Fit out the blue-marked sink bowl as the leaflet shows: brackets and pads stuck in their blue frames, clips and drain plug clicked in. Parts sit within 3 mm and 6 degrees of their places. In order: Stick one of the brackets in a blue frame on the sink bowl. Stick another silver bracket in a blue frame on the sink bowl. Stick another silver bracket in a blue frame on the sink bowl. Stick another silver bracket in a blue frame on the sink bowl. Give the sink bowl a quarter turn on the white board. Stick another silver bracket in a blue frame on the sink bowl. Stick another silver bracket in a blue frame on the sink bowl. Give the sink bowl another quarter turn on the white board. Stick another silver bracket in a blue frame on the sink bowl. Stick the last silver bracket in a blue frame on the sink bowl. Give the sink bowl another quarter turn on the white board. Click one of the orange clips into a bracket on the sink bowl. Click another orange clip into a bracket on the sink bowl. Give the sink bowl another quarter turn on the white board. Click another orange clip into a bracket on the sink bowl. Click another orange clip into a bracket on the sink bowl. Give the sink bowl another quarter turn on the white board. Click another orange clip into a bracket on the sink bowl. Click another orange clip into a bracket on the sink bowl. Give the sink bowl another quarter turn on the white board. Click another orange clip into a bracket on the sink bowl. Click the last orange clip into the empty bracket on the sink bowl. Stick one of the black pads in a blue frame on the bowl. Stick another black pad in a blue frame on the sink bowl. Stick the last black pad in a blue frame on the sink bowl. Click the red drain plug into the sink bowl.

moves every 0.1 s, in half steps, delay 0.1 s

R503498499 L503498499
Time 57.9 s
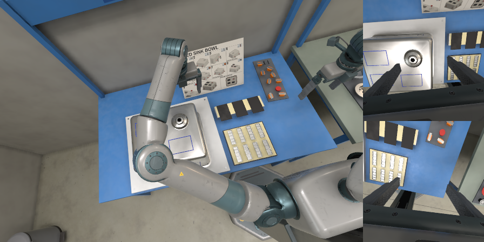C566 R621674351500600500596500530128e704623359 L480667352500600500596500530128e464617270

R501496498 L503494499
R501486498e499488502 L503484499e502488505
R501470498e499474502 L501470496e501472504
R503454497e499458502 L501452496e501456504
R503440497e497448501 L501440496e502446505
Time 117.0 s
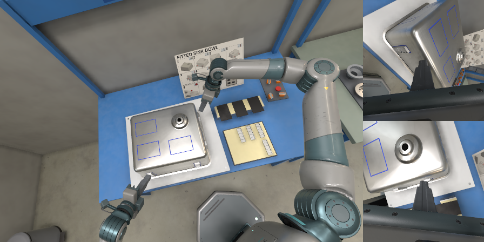C566 R494703356473594480531528591000e590635346 L433706269517571569517429569000e402700151

R378500594490544475500e299492497
R386508580494536481500
R402514564499528485500
R426518545502518490500
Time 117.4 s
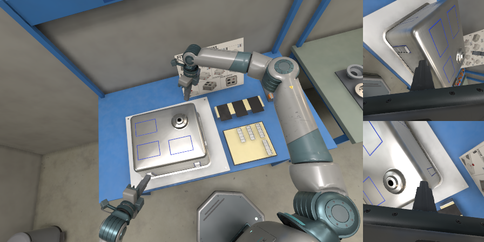C566 R472703372482596478556528578000e560634345 L433706269517571569517429569000e402700151

R449518530502512494500
R472514518
hold
hold
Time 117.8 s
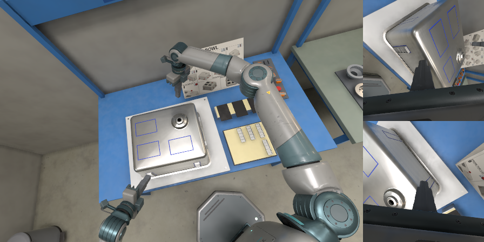C566 R466705376484596479560527575000e548636343 L433706268517571569517429569000e402700151

hold
hold
hold
hold
hold
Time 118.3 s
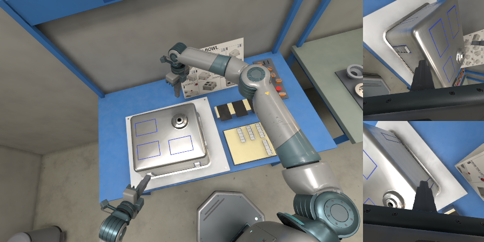C566 R465705377483596480560526575000e548636343 L433706268517571569517429569000e402700151

hold
R505498498
hold
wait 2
R501522496 L502524501
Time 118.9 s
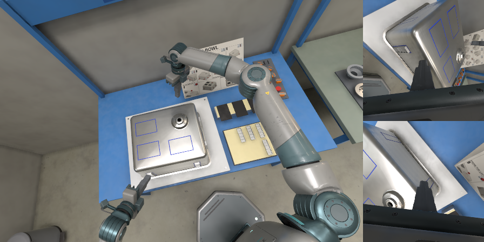C566 R466705377483597480560526575000e549636343 L433706268517571569517429569000e402700151

R503548492 L502548505
R505572485 L503572514
R508578479501500498500e503536499 L501578522
R509564476 L500564523499500502500e525534507
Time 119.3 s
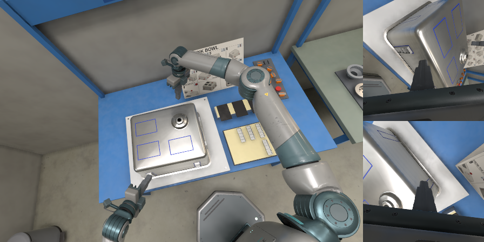C566 R466713375483596480560526575000e550641343 L433713270517570569517429568000e405705149

R509544476 L499546521e519526513
R510524478 L495526515
R513510481 L491508512500500500500
R519502483 L483502511
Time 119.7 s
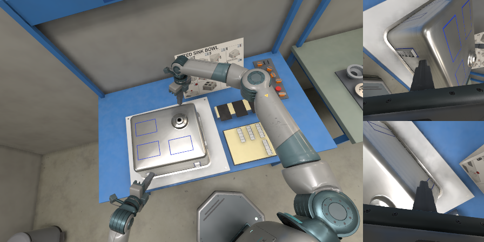C566 R467721372484597480561525575000e552643344 L433721273517571568517430569000e407708151

R525498484 L479498510
R530498481 L472498513
R535498474 L465498515
R536498473 L464498517
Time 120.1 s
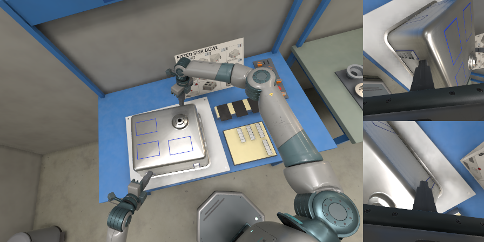C566 R471721370484597481561525575000e559643345 L429721275518571568517430569000e407707152

R537498469e543494505 L464498517
R538498467e538490505 L464498517
R536500464e537494505 L464498517
R535500464 L466498517
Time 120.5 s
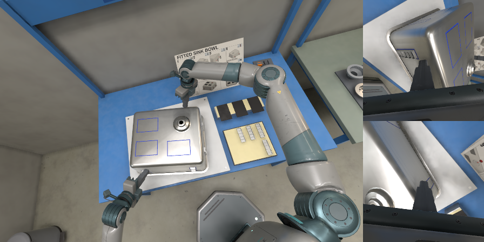C566 R476721366484597481561525575000e566641346 L424721278518571568517430569000e405705153

R535500464 L467498520
R532500465 L468498523
R533500463 L468498524
R533500463 L469498527
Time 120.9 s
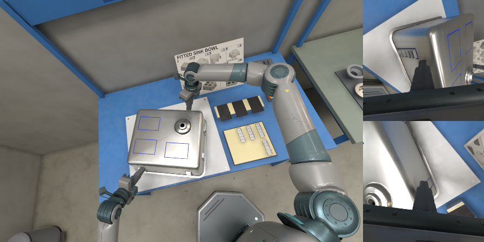C566 R481721361484597481561525575000e573641347 L418721281518571568517430569000e404704156

R531500462 L469498527
R530500460 L469498527
R530500460 L471498526
R528500459 L471498526
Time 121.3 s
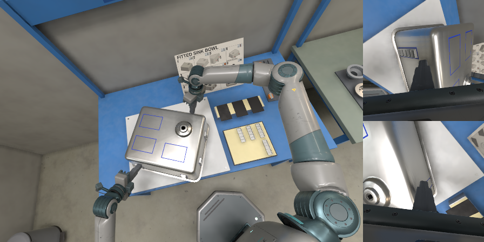C566 R486721356484597481561525575000e579641347 L413721285518571568517430569000e404703160

R528498459e523494500 L473498528
R526498458 L472498530
R524498458 L474498531
R524500458 L476498532
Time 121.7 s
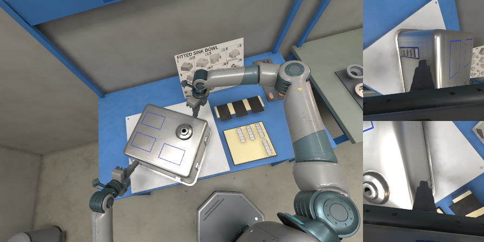C566 R490721350484597481561525575000e584640347 L409721289518571568517430569000e403702164

R523500455 L478498532
R521500454 L479498535
R521500454 L479498535
R519500454 L480498537
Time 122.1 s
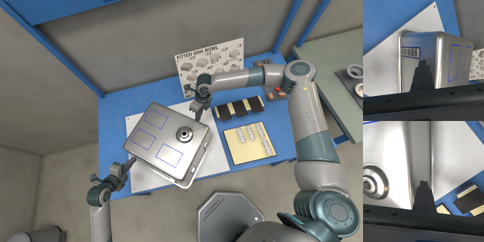C566 R494721343484597481561525575000e588640347 L405721295518571568517430569000e403701169

R516498455 L482498538
R516498455 L486498539
R516498455 L486498539
R516498455e508498501 L488498540
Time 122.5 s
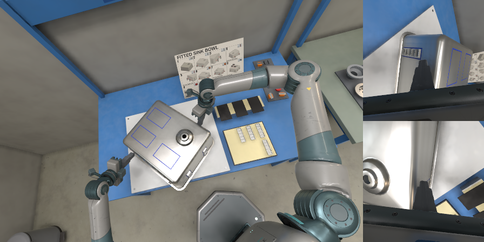C566 R496721337484597481561525575000e591640346 L402721301518571568517430569000e403700176

R516498455e509496499 L489498541
R515500454e506496500 L491498542
R512500455 L492498544
R510500455 L495498543
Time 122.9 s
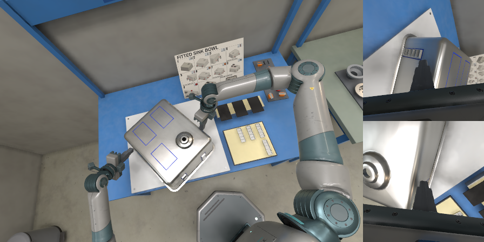C566 R499721331484597481561525575000e593639346 L400721307517571568517430569000e404699182

R510498455 L497498544
R508500454 L499498544
R508500454 L501498543
R506500453 L503498544
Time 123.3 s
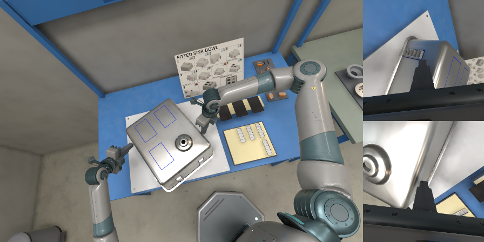C566 R500721325484597481561525575000e594639346 L399721314517571568517430569000e405697189

R504500453 L505498544
R502498454 L508498543
R502498454 L508498543
R499498455 L510498542
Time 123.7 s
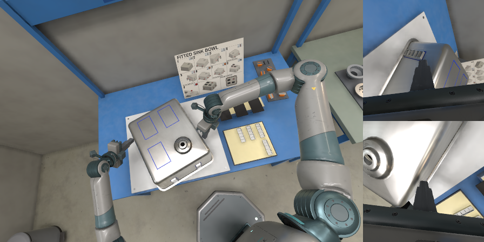C566 R501721318484597481561525575000e594639346 L400721322517571568517430569000e407696196

R499500455 L512498543
R497500454 L515498542
R496500454 L515498542
R494498457 L515498540
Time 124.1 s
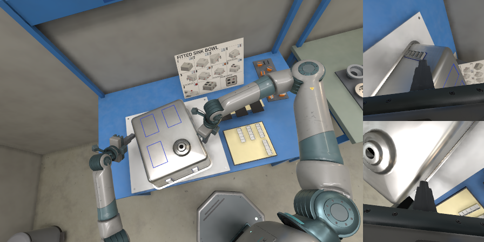C566 R501721311484597481561525575000e592639346 L401722329517571568517430569000e409694202

R494498459e477498504 L515498535
R493498468e480498503 L515498529
R491498471e480498503 L511498521
Re487500502 L508498514
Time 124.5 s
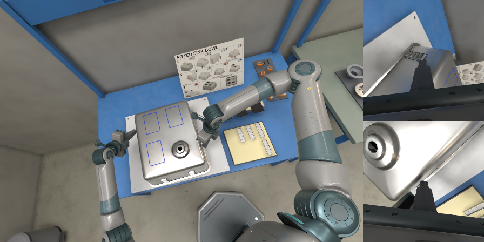C566 R500721307484597480561525575000e590639346 L403722334517571568517430569000e411693207

hold
hold
hold
hold
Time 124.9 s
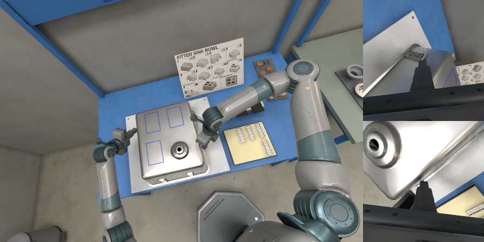C566 R500721306484597480561525575000e589639346 L403722335517571568517430569000e411693208

R513494500498500499500 L494488494500502500500
R531492507497504497500 L485478482499504502500
R556496522490510492500 L480460463500510506500
R573504533482516485540 L483446441498516512500
R587518542474524478540 L497432416498526518500
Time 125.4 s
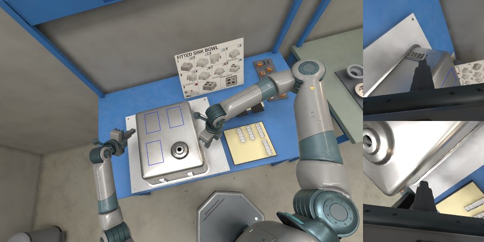C566 R509721309488596475567526570031e597639345 L400716329518572567524431568000e408691205

R597528550466530471531 L512426396496536522500e449466437
R602538552464534465500 L529430379497544525500
R606542554461536460500e538518490 L545438370497550526500
R611548551462536458500 L559452366496556528500
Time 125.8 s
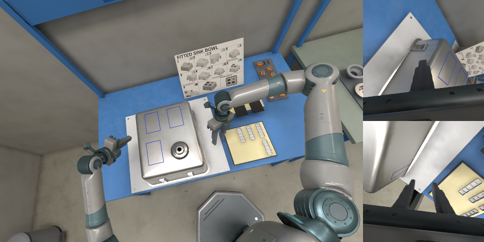C566 R523726317498591459581526553046e607643343 L404706313521575562545436562000e400687193

R613550552464534457500 L572464367495558530500
R618556551467534456500 L582476368496560528500
R616558549470530455500 L590486371496560528500
R608554543476526461500 L593496372497558526500
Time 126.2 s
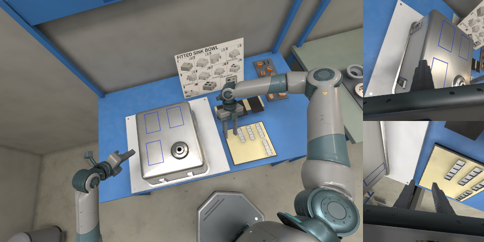C566 R542735326509580441594513531046e610647342 L416701293526580553573447544000e395684180

R593548538482518468500e489526500 L596504375497558525500
R570536530489512479500e491516501 L598510376498554523500
R550524520494506487500 L597514380499552521500
R530512511498502493500 L587518389498542516500
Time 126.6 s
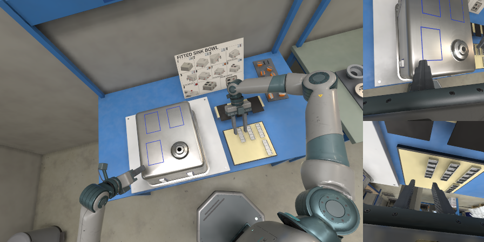C566 R555742332514572432597502522046e610651342 L431702273529585545589459520000e393684170

R515504505 L575518406498532510500
R504500499501500498500 L558518428498522506500
L543516447
L524510468497508501500
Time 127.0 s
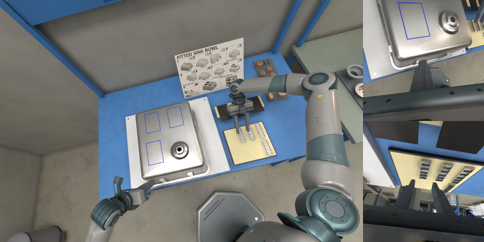C566 R556743333515572432598500522046e610651342 L442705260530587540593465506000e393685164

L512504483
R501498498
hold
R501498498
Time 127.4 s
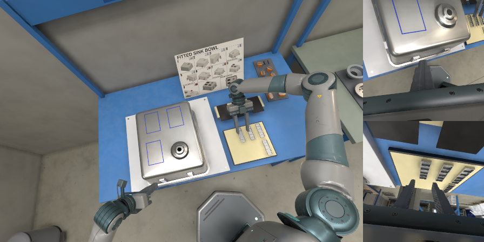C566 R556743333515572432598500522046e610651342 L443705259531587539593465505000e393685163

hold
R499508496
R502524490
R501540485
R500548483
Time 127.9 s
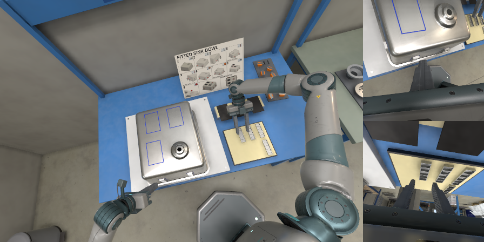C566 R557747332515572432598500522046e609652342 L443705259531587539593465505000e393685163

R499546485
R500536487
R501522492
hold
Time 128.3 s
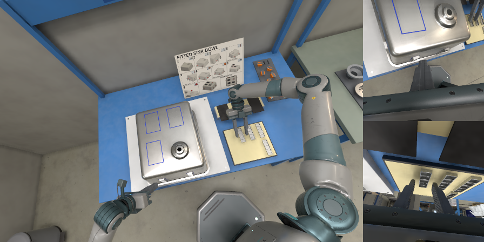C566 R557753330515572432598500522046e608656342 L443705259531587539593465505000e393685163

R501502498502502501460
R501500498502502501460
R501498498500500500460
hold
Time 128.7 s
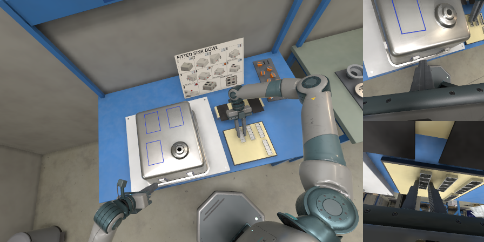C566 R557754330515572432598500521025e608656342 L443705259531587539593465505000e393685163

R501498498500500500500
hold
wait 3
R496486501502498505500
R488476504504494512500
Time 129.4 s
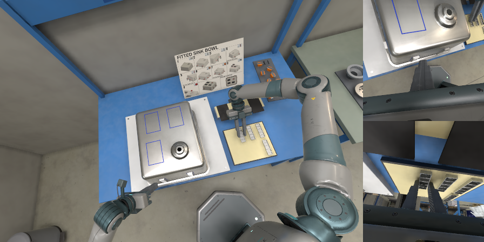C566 R557754330515572432598500522025e608656341 L443705259531587539593465505000e393685163

R477464511509488522500
R469460514512482532500
R458458521517476542500e523474496
R449456528519470552500e525474494
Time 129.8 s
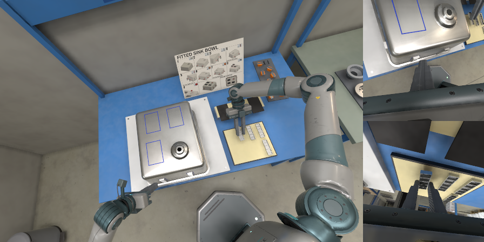C566 R553749332510577437595511529025e612652341 L443705259531587539593465505000e393685163

R439456533523466555500
R435456534526462556500
R430458534528460557500
R428460535529460555500
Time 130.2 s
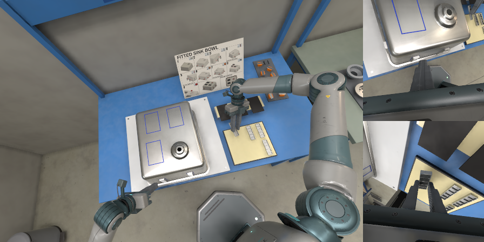C566 R543742338496585448580534549025e617649339 L443705259531587539593465505000e393685163

R428462535530458553500
R425464537531458554500
R425466537534458553500
R423468536534458553500e503498499
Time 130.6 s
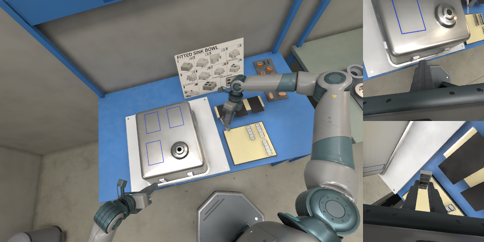C566 R531736344480589460554544572025e619648339 L443705259531587539593465505000e393685163

R424468534535458551500e500500500
R426470535537458552500e500502500
R426474535539460550500e503506499
R428476535539460550500
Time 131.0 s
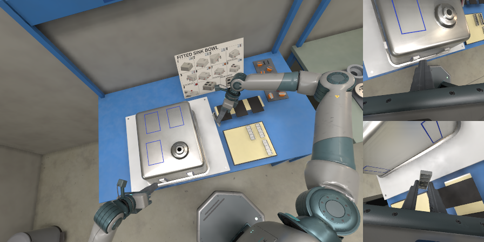C566 R517731351461587472517537591025e620648338 L443705259531587539593465505000e393685163

R428478535541462551500
R429482538542464549500
R433486537540468542500
R440488536536474536500
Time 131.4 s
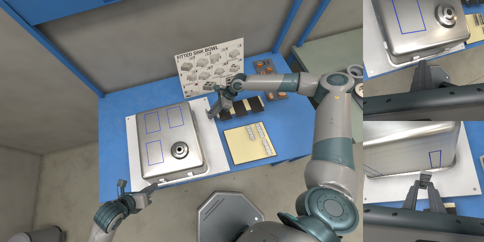C566 R507729356445581479492520598025e620651338 L443705259531587539593465505000e393685163

R450492531528482527500
R461496526523488519500
R475496516
hold
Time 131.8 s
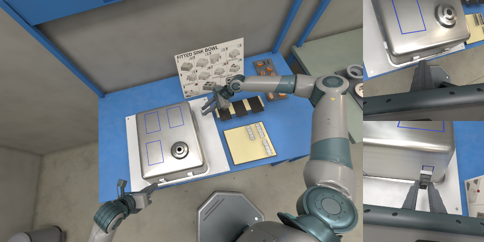C566 R498728362435574485480501598025e618654338 L443705259531587539593465505000e393685163

hold
hold
hold
hold
R489518494
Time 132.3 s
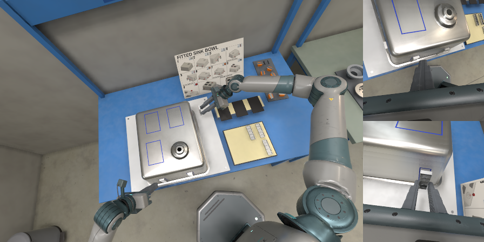C566 R498728362434574486479500598025e617654339 L443705259531587539593465505000e393685163

R477538492499500502500
R465556490e455528511
R461562490e451530512
R463554491502500501500
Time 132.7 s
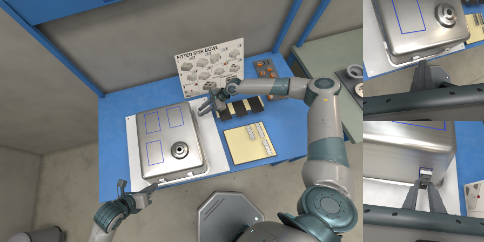C566 R493737361434574485479501598025e612657340 L443705259531587539593465505000e393685163

R469542491
R479522492502500501500
R486510493
R489502494
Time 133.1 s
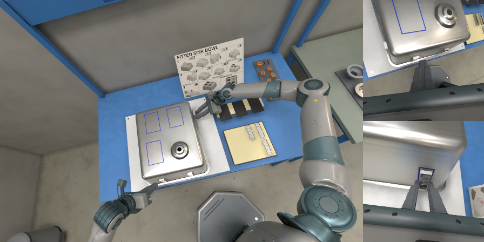C566 R489741361434574486479500598025e608660341 L443705259531587539593465505000e393685163

R491500495499500502500
hold
R494498498
hold
hold
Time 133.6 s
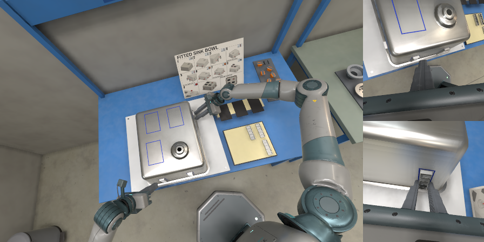C566 R488742360434573486479500598025e607661341 L443705259531587539593465505000e393685163

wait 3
R495498496500500500521
hold
R497500497
hold
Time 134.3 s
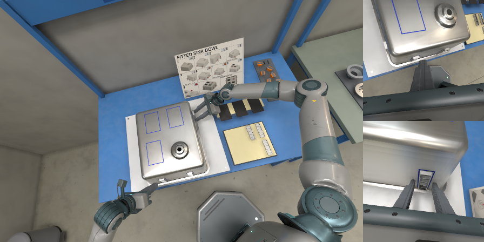C566 R488742360434574486479500598046e607661341 L443705259531587539593465505000e393685163

hold
hold
hold
R514490497498500499500
R531484496493502495500
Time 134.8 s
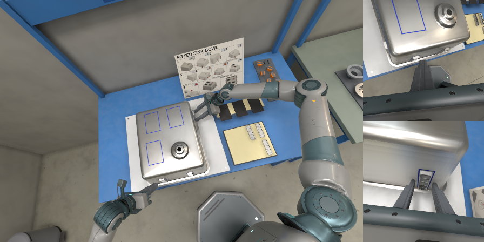C566 R489741360434573485479501598046e607661341 L443705259531587539593465505000e393685163

R555478490485506488500
R573474482476512478500
R590472469467518469500
R600474460461524460500e534454495
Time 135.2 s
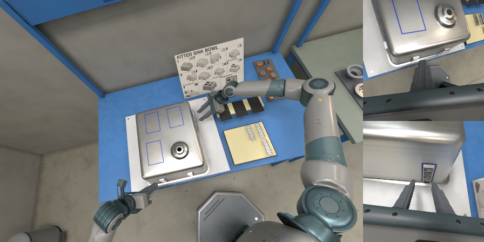C566 R501738357442579479487516598046e613657340 L443705259531587539593465505000e393685163

R606478454457528455500
R610482449456530452500
R612488445456532450500
R613492446459534449500
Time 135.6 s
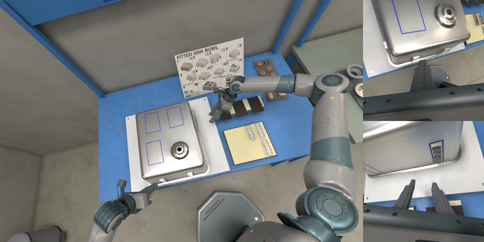C566 R516735351456585470508537593046e619650338 L443705259531587539593465505000e393685163

R614496444460534447500
R614498444462536446500e522484491
R614502444462536446500e520482492
R617504442462536446500e521490490
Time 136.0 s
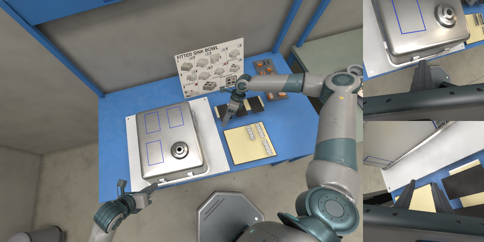C566 R537735341476587457542550576046e625647336 L443705259531587539593465505000e393685163

R615506442464536447500e518494492
R615510442465536445500
R612512443466536443500
R610514444466534443500
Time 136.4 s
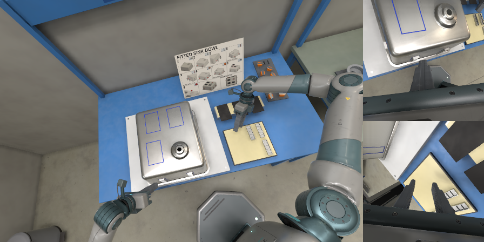C566 R555737332492582443571545554046e629647334 L443705259531587539593465505000e393685163

R609516446468532442500
R608518443469530440500
R608518443471528438500
R607518441473526439500
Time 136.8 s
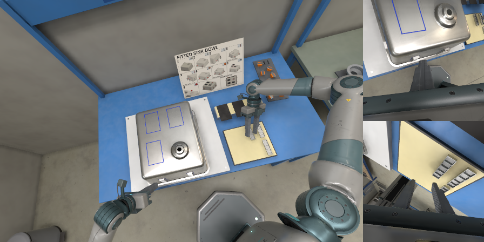C566 R570740325504572431589529536046e631648333 L443705259531587539593465505000e393685163

R602518443476522444500
R592516446482518451500
R574512455488512464500e508504495
R555506465494506476500e505500498
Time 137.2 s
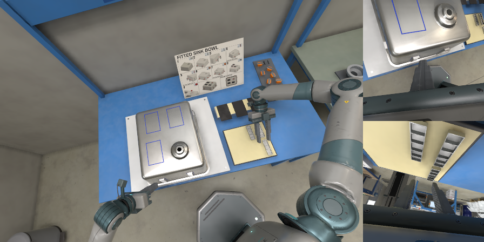C566 R586743316515561422597505523046e633651331 L443705259531587539593465505000e393685163

R533502478
hold
R506498496499500497500
hold
